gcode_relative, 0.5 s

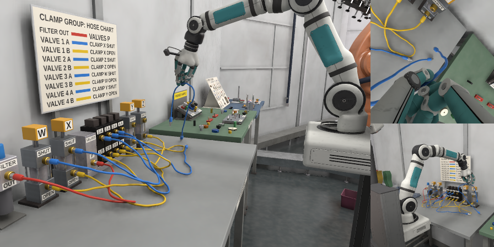R 699 -66 304, 35 -11 -93, -18 -98 5, 16, tips 0 -10 149, -20 6 93, 17 23 147, -6 8 148, 12 4 124. Base. Camera 160 1069 393, 40 -89 -22, -91 -41 1

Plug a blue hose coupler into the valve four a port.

G91 G1 X-18.0 Y23.1 Z-34.3 A-0.6 B0.9 C2.0 S1.1
